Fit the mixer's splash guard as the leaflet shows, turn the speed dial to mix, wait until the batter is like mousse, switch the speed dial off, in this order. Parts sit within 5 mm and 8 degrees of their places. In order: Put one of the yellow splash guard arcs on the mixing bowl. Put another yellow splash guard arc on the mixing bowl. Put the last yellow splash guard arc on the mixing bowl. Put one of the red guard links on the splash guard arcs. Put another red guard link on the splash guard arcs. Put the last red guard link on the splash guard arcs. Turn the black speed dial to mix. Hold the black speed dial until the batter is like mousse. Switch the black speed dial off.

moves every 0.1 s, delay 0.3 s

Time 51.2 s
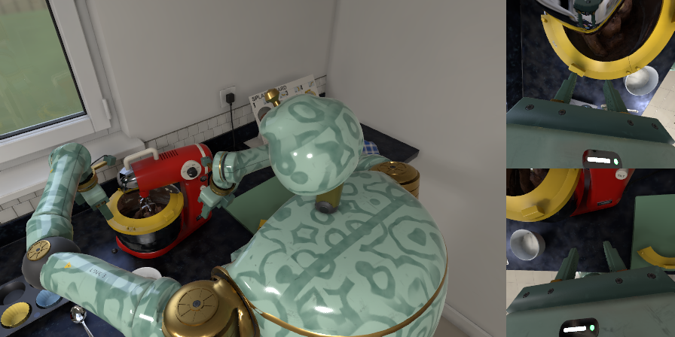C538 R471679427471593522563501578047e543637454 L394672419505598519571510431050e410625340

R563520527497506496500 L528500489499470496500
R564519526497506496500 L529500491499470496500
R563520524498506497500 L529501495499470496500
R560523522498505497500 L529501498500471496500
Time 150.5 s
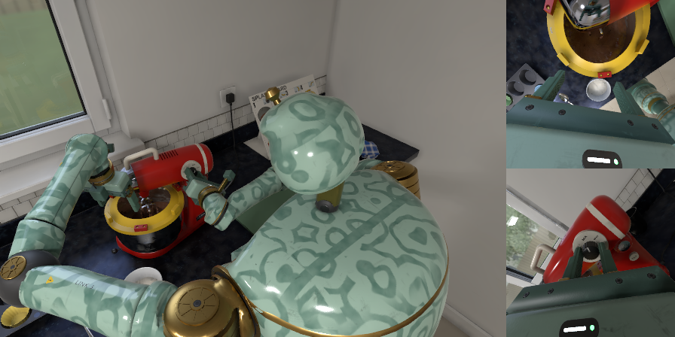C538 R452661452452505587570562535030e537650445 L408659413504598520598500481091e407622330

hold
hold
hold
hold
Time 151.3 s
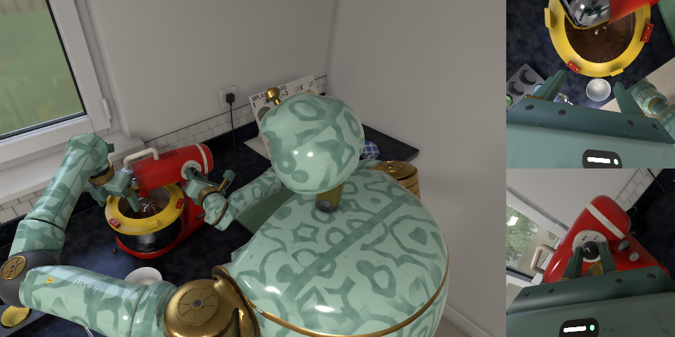C538 R452661452452505587570562535030e537650445 L408659413504598520598499481091e407622330

hold
hold
hold
hold
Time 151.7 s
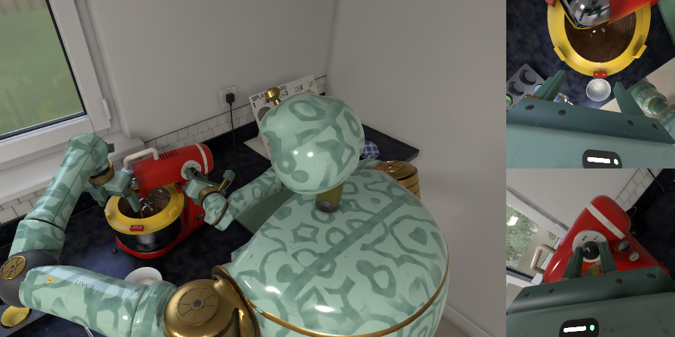C538 R452661452452505587570562535030e537650445 L408659413504598520598500481091e407622330

hold
hold
hold
hold
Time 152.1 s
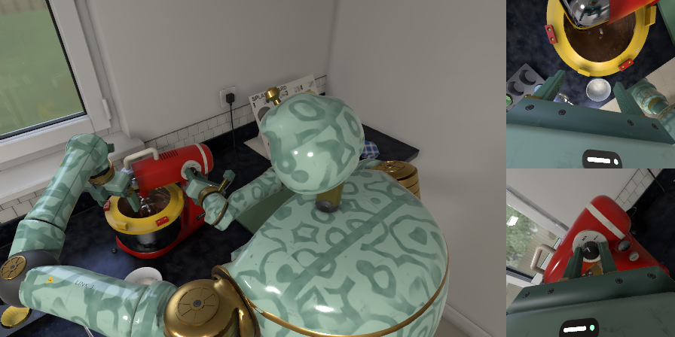C538 R452661452452505587570562535030e537650445 L408659413504598520598500481091e407622330

hold
hold
hold
hold
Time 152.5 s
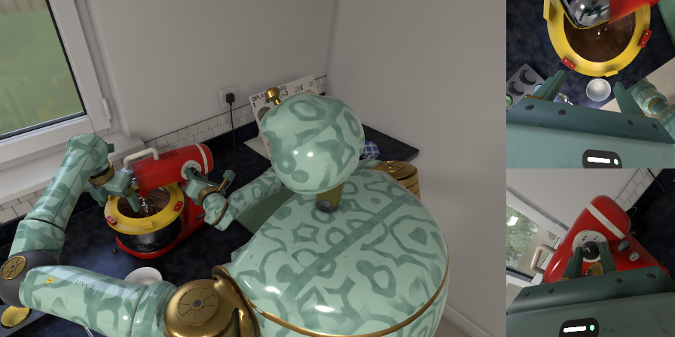C538 R452661452452505587570562535030e537650445 L408659413504598520598500481091e407622330

hold
hold
hold
hold
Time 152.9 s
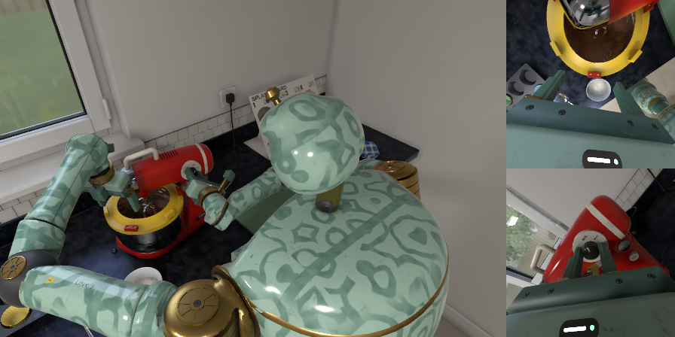C538 R452661452452505587570562535030e537650445 L408659413504598520598500481091e407622330

hold
hold
hold
hold
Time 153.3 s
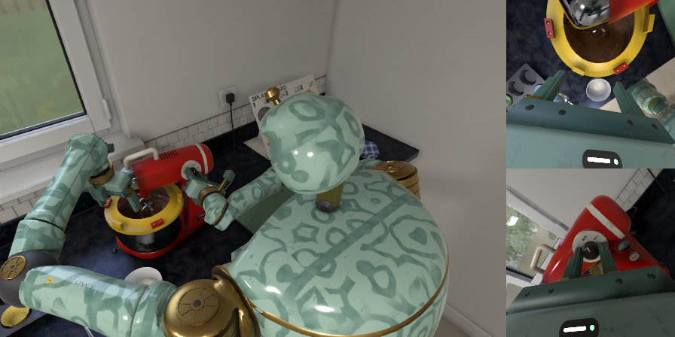C538 R452661452452505587570562535030e537650445 L408659413504598520598500481091e407622330

hold
hold
hold
hold
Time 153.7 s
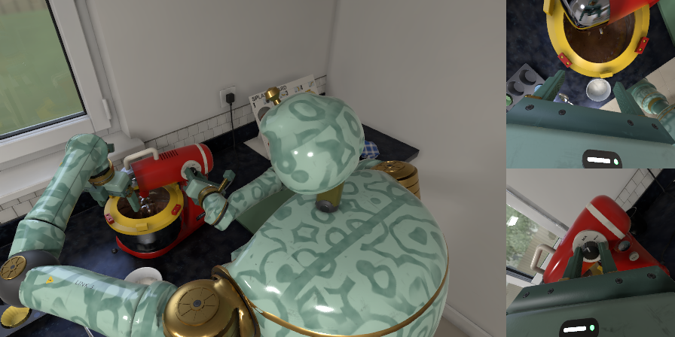C538 R452661452452505587570562535030e537650445 L408659413504598520598500481091e407622330

hold
hold
hold
hold
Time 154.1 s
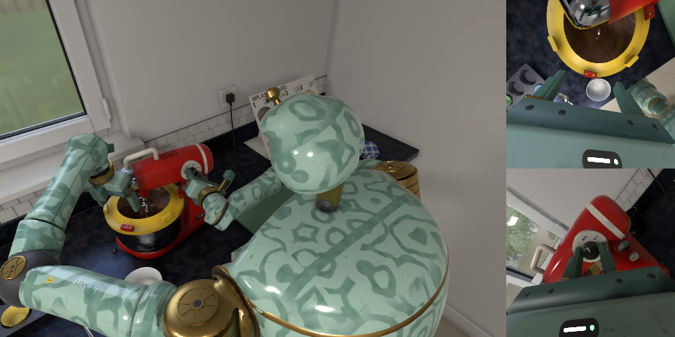C538 R452661452452505587570562535030e537650445 L408659413504598520598500481091e407622330

hold
hold
hold
hold
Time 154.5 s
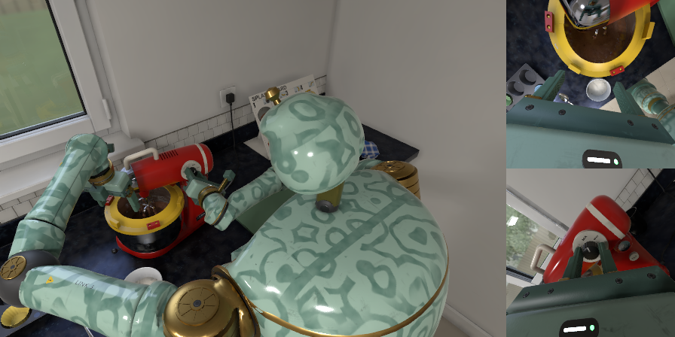C538 R452661452452505587570562535030e537650445 L408659413504598520598500481091e407622330

hold
hold
hold
hold
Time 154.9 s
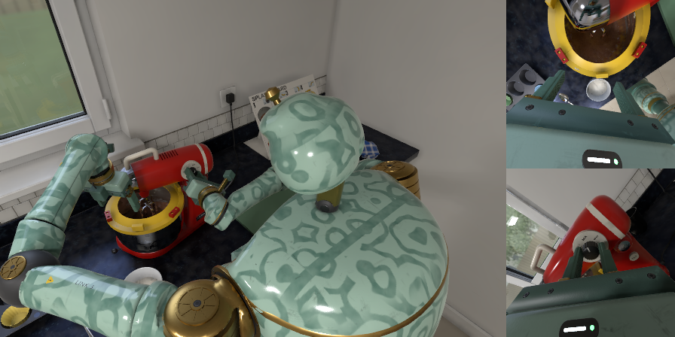C538 R452661452452505587570562535030e537650445 L408659413504598520598500481091e407622330

hold
hold
hold
hold
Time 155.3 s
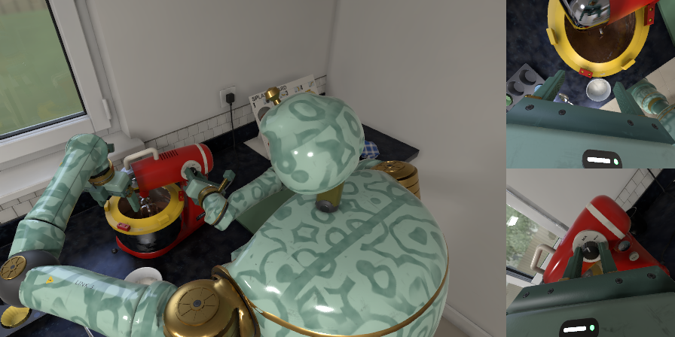C538 R452661452452505587570562535030e537650445 L408659413504598520598500481091e407622330

hold
hold
hold
hold
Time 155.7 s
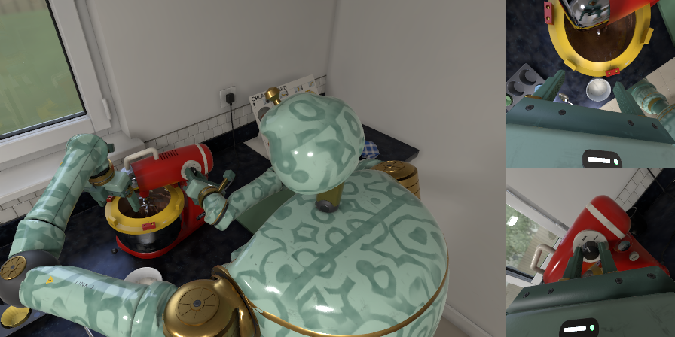C538 R452661452452505587570562535030e537650445 L408659413504598520598499481091e407622330

hold
hold
hold
hold
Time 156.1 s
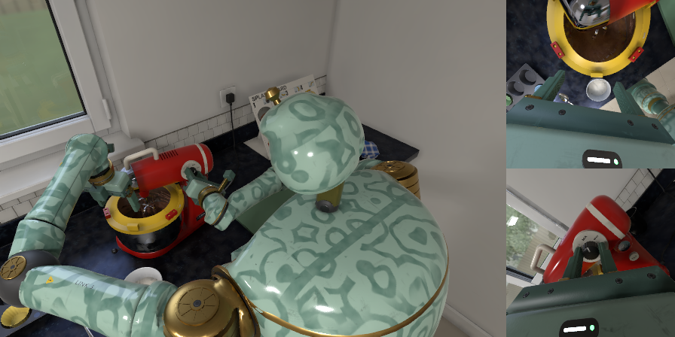C538 R452661452452505587570562535030e537650445 L408659413504598520598500481091e407622330

R499500498506499489500
R499500498512499477500e494485503
R500500498518498466500
R500500498523497458500
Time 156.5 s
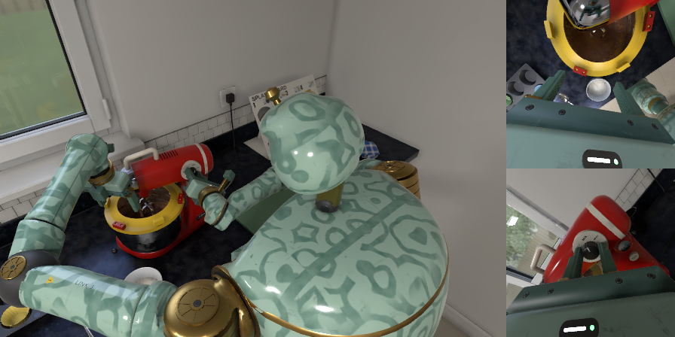C538 R452661452452505587570562535030e537650445 L408659413504598520598500481091e407622330

R500500498526496453500e489470505
R499500498527496451500
R499500498527496450500
R499500498525496452500e488466499
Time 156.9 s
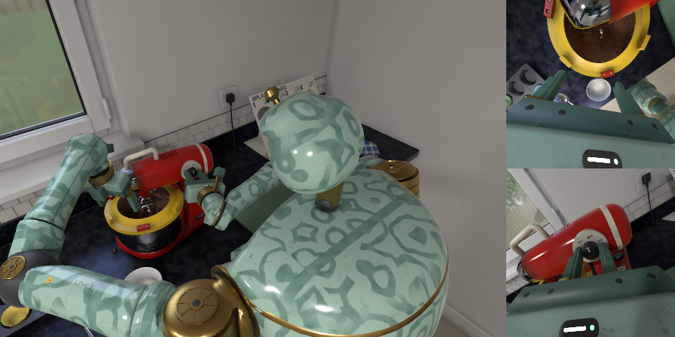C538 R452661452453505588587517546030e534644446 L408659413504598520598499481091e407622330

R500499499522496457500
R500499499519496464500
R500499499515497473500
R500499499510498481500
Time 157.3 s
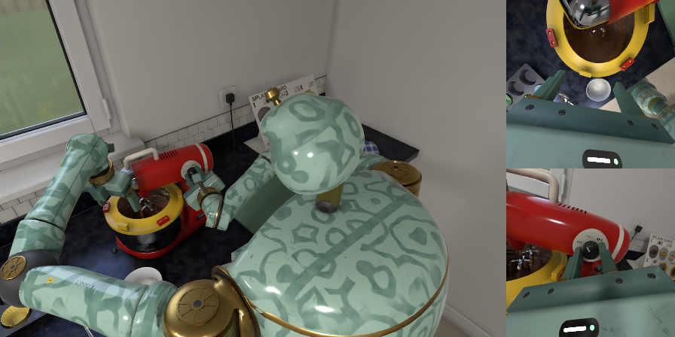C538 R452660452453505588570442541030e529631446 L408659413504598520598500481091e407622330

R499498499505499489500
hold
hold
R500498499500499500520
